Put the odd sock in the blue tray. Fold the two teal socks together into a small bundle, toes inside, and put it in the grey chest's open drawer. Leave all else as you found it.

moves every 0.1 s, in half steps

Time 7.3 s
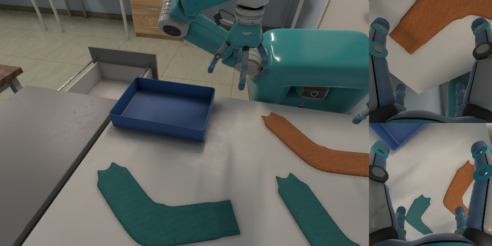C545 R538574377499600500600501494126t500427623i572500623m500572623r428500623e495555423 L632595348500600500400500505126t500573623i573500623m500427623r427500623e701553364

R501498502 L501498502
R499492503 L501492502
R500478504e501480506 L500476504e499498494
R501460506498500501500e500462509 L498458505e495490491
R501448506e501452506 L500448504498500501500e494478494
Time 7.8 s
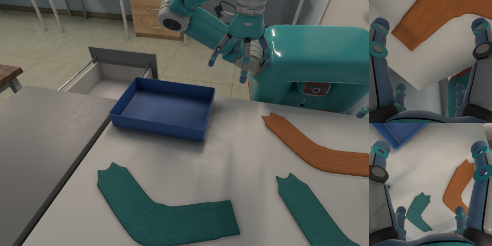C545 R538568378499600499600501494126t500427623i572500623m500572623r428500623e496551424 L632589349500600500400500505126t500573623i573500623m500427623r427500623e701552363

R499444503e503452501 L501444502e495474498
R500444500e504454500 L500444500e494470501
R502454499e503458501 L501454502e494470501
R501458502e501460502 L499460503e494472501
R500458500e501460502 L500460500e494472501
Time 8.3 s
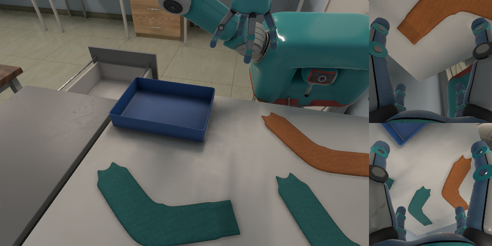C545 R538555377499600499600501494126t500427623i572500623m500572623r428500623e497539424 L632577349500600500400500505126t500573623i573500623m500427623r427500623e699544363

R500462500e501462502 L500464500e495476498
R500474500e497466504 L500474500e498482496
R499490498502500499500 L500490500502500499500e497496495
L500498500
R500498500500500500500
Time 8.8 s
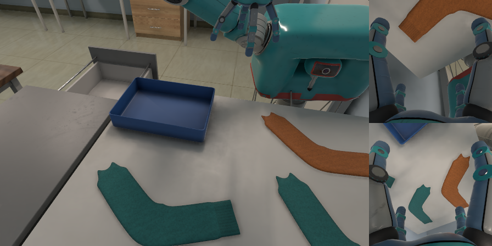C545 R538552377499600501600501494126t500427623i572500623m500572623r428500623e497532425 L632573348500600501400500505126t500573623i573500623m500427623r427500623e699541362

hold
hold
hold
B502500497
B505500494
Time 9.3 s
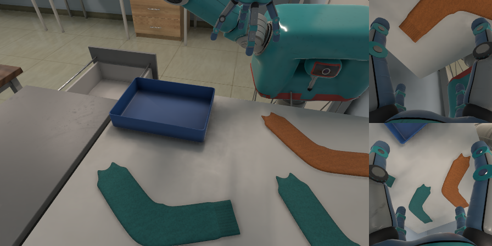C545 R538552376499600500600501494126t500427623i572500623m500572623r428500623e497532424 L631573348500600501400500505126t500573623i573500623m500427623r427500623e698541362

B507500492
R499498503 B506500492
hold
hold
hold
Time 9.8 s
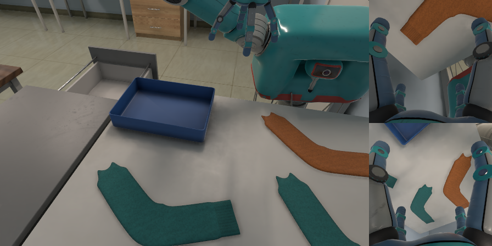C545 R536552376499600500600501492126t500427623i572500623m500572623r428500623e496532425 L630573346500600500400500507126t500573623i573500623m500427623r427500623e697541359

hold
hold
hold
hold
B500500500
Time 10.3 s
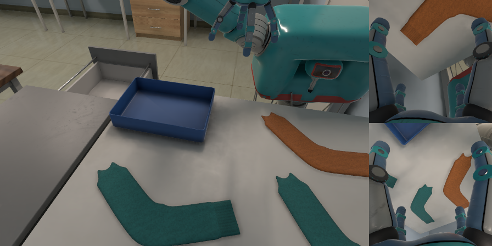C545 R536552376499600500600501492126t500427623i572500623m500572623r428500623e496532425 L630573346500600501400500507126t500573623i573500623m500427623r427500623e697541359

hold
hold
hold
hold
hold
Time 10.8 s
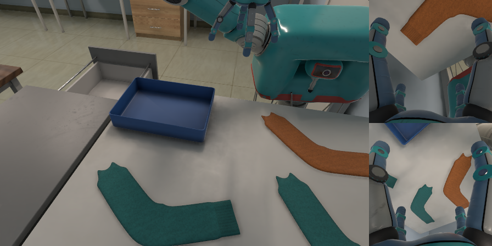C545 R536552376499600500600501492126t500427623i572500623m500572623r428500623e496532425 L630573346500600501400500507126t500573623i573500623m500427623r427500623e697541359

hold
hold
hold
hold
hold
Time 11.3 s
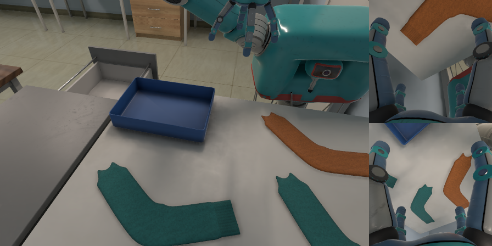C545 R536552376499600500600501492126t500427623i572500623m500572623r428500623e496532425 L630573346500600501400500507126t500573623i573500623m500427623r427500623e697541359

hold
hold
hold
hold
B501500505
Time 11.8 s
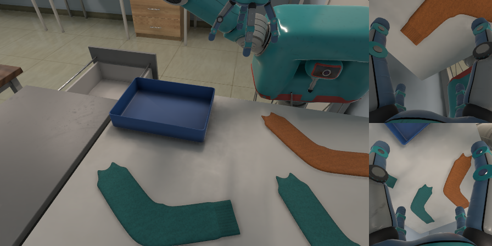C545 R536552376499600500600501492126t500427623i572500623m500572623r428500623e496532425 L630573346500600501400500507126t500573623i573500623m500427623r427500623e697541359

B503500518
B505500535
R502498499 L503498501 B506501542
B505502535
R500498500 B502503518
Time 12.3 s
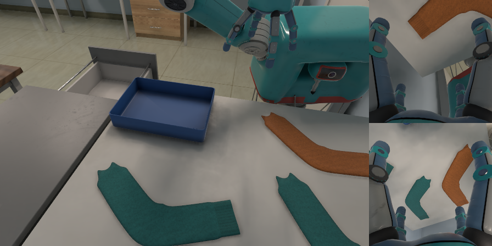C545 R544552363499600500600501503126t500427623i572500623m500572623r428500623e498532409 L640573343500600501400500496126t500573623i573500623m500427623r427500623e705541363

R498496505 L497496504
hold
hold
hold
Ri502500499r498500499 B500500500
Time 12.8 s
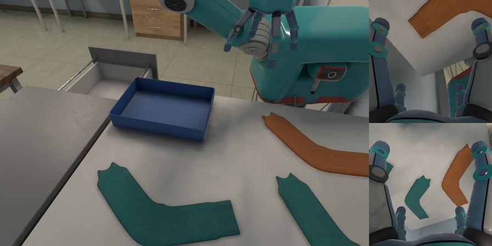C545 R544552364499600500600501503126t500427623i572500623m500572623r428500623e499532408 L640573344500600501400500496126t500573623i573500623m500427623r427500623e705541364

Ri508500496r492500496
Ri516500491r484500491
Ri516500491r484500491
Ri515500490r485500490
Ri511500492r489500492
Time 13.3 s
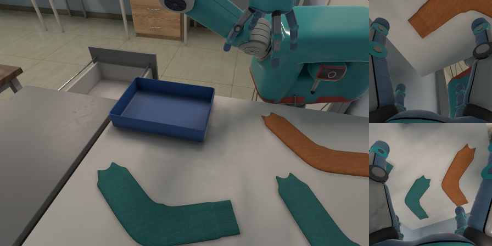C545 R544552364499600500600501503126t500427623i591500613m500572623r409500613e499532408 L640573344500600501400500496126t500573623i573500623m500427623r427500623e705541364

hold
hold
hold
R512508500500486500500t500508500m500492500 L501496497
R521520497500472500500t500512500m500488500 L505496493e502492504
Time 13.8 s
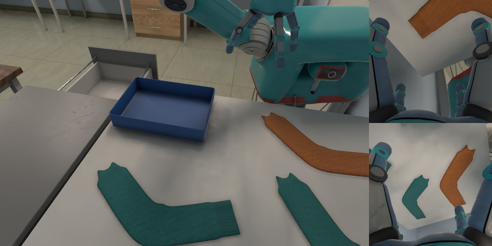C545 R545553364499600500600501510122t500432624i597500608m500568624r403500608e499532408 L640573343500600501400500496126t500573623i573500623m500427623r427500623e705541364

R529528495500464500500t500511500m500489500 L508498489e504486507
R533530493500460500500t500509499m500490499 L507496487e504488507
R535530493500458500500t500506500m500490500 L505498488e503490505
R535532493499458498500t500505500m500489500 L506498485e503490505
R534532495499458498500t500505500m500488500 L507496487e504490507
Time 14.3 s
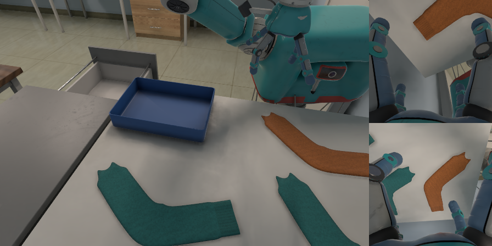C545 R554562361499600500589501546092t500445623i597500608m500551623r403500608e500532403 L642573339500600501400500496126t500573623i573500623m500427623r427500623e706538366

R534532495500458500500t500507500m500489500 L507496487e502496504
R536532494500458500500t500508500m500489500 L506496485e501498502
R535532493500458500500t500508500m500488500 L508498485
R533532493500458500500t500508500m500494500 L507498487
R534532495499458498500t500507500m500494500 L507498487
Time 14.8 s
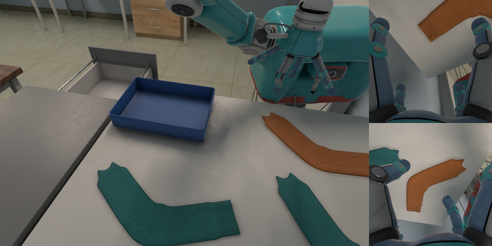C545 R563571359499600500564501576066t500457623i597500608m500536624r403500608e504532397 L644573335500600501400500496126t500573623i573500623m500427623r427500623e706537366

R536530494499458498500t500511500 L507498487
R533530493500458500500t500504499m500492498 L507498487
R533532493500458500500t500515496i497500502m500476492r503500502 L507496487
R534532495499460498500t500503499i499500500m500497499r501500500 L507496487
R534532495499460498500t500512497i498500501m500489496r502500501 L507498487
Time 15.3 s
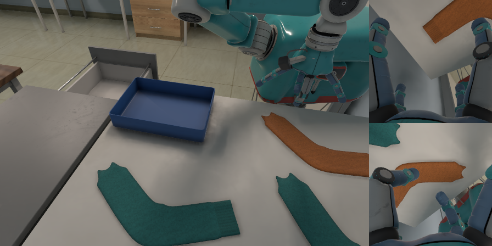C545 R572580357500600500531500595039t500470621i594500610m500522620r406500610e508534390 L645573331500600501400500496126t500573623i573500623m500427623r427500623e706538366

R533532493500458500500t500497502i502500498m500512503r498500498e521504472 L507498487
R535530493500458500500i501500499m500510503r499500499e524502473 L506498485
R535530493500458500500 L507496487
R534532495500458500500 L505496488
R534532495499458498500 L507496487
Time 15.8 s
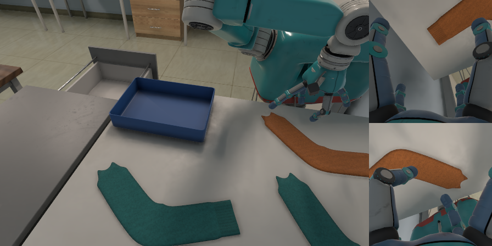C545 R582590354499600500491500600051t500468623i595500609m500532623r405500609e514535381 L647573327500600501400501496126t500573623i573500623m500427623r427500623e705539365

R533532493499458498500 L507498487
R533530493500458500500i501500500r499500500 L507496487
R536530494500458500500 L507496487
R536532494499458498500 L507496487498500501500
R533532493499460498500e527512474 L507498487
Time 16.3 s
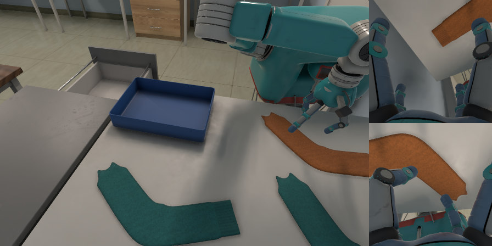C545 R591599352500600500453500588051t500467623i597500608m500532623r403500608e521540372 L649573323500600501400500496126t500573623i573500623m500427623r427500623e704540365

R531534494500460500500 L506496485
R531534494500460500500 L505496488
R531538494499462498500 L505498488
R531542494499462498500 L505498488
R529546495500464500500 L506496490
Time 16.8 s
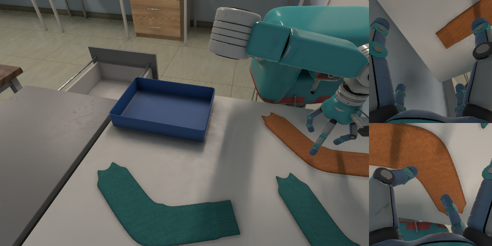C545 R599610350500600500425500566051t500467623i596500609m500532623r404500609e529545365 L650573319500600501400500496126t500573623i573500623m500427623r427500623e703540364

R521552497500474500500 L505496493
R512554498499484498500
R504552500 L500498500
R501544502
R500524504
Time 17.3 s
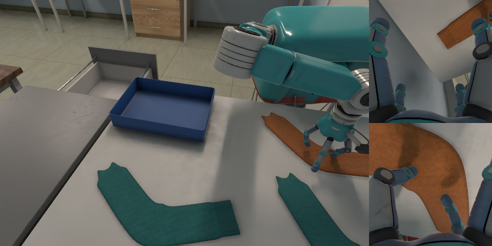C545 R602624349500600500419500558051t500467623i596500609m500532623r404500609e532553360 L651573318500600500400500496126t500573623i573500623m500427623r427500623e702540364

R499506503
hold
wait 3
R499496503 L499494503
R499494503 L500494504
L500494504
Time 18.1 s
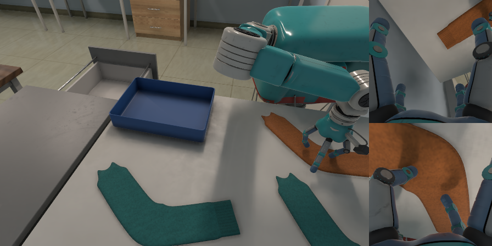C545 R602624349500600500419500558051t500467623i596500609m500532623r404500609e532554360 L651573318500600500400500496126t500573623i573500623m500427623r427500623e702540364

hold
hold
hold
R501500502
R501504502
R499506503
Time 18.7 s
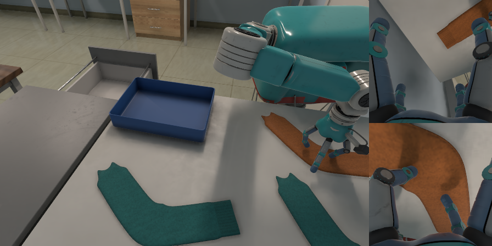C545 R602624349500600500419500558051t500467623i596500609m500532623r404500609e532554360 L651572319500600500400500496126t500573623i573500623m500427623r427500623e702540364

R499508503
R499508503
R499508503
R501508502
R501508502
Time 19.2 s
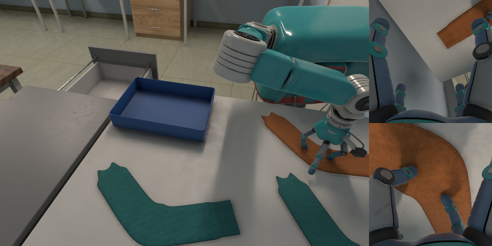C545 R602627350500600500419500558051t500468623i596500609m500532623r404500609e532555360 L651572319500600500400500496126t500573623i573500623m500427623r427500623e702540364

R501498502
hold
hold
Rm500501500
hold
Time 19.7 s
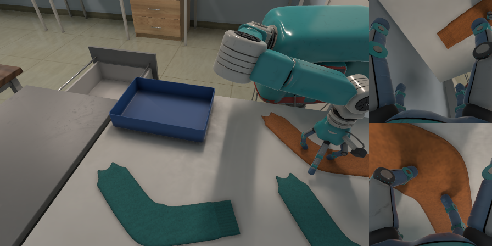C545 R602627350500600500419500558051t500468623i596500609m500532623r404500609e532555360 L651572319500600500400500496126t500573623i573500623m500427623r427500623e702540364

hold
hold
R499500503t500505500m500496500
R498504501
R498506501t500505500m500496500
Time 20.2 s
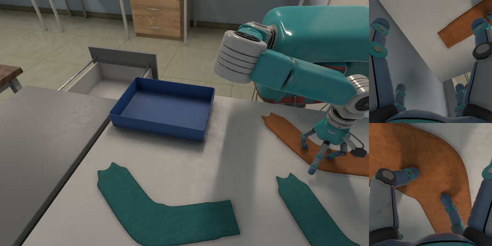C545 R602627350500600500419500558046t500471623i596500609m500531623r404500609e532555360 L651572319500600500400500496126t500573623i573500623m500427623r427500623e702540364

Rt500505500m500496500
R499504503
R499502503t500504500m500497501
Rt500504501m500497501
Rt500504501m500497501
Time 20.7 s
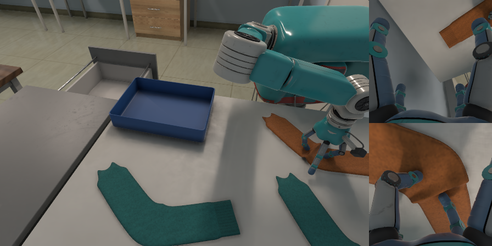C545 R602627350501600500419501558036t500477623i596500609m500526623r404500609e532555360 L651572319500600500400500496126t500573623i573500623m500427623r427500623e702540364

Rt500504500m500496500
R498504501t500505500m500496500
Rt500505500m500496500
Rt500504500m500496500
Rt500504501m500497501
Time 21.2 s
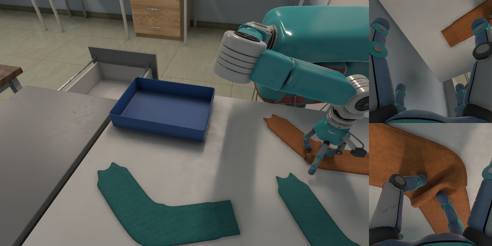C545 R602627350501600500419501558022t500485623i596500609m500521622r404500609e532556360 L651572319500600500400500496126t500573623i573500623m500427623r427500623e702540364

Rt500504501m500497501
Rt500504501m500497501
Rt500505500m500496500
Rt500505500m500496500
R499502503t500504500m500496500
